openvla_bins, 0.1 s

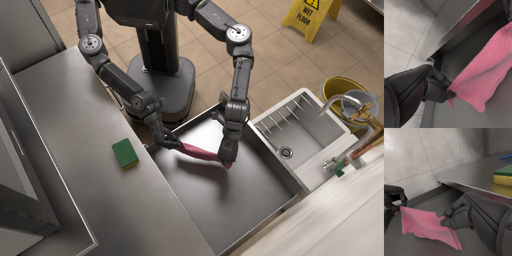R -54 59 1098, 81 43 41, -24 86 -45, 0, tips 13 32 106, 19 41 105, 7 41 107, -8 36 47, -18 35 43. L 120 113 1069, 15 50 85, 38 -82 42, 0, tips 14 -32 105, 21 -40 105, 6 -40 107, -8 -36 48, -18 -34 44. Camera 1141, 0 -43 -90

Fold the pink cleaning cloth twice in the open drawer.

128 128 128 128 128 128 0 128 128 128 128 128 128 128 128 128 128 128 128 128 128 128 128 128 128 128 128 128 0 128 128 128 128 128 128 128 128 128 128 128 128 128 128 128
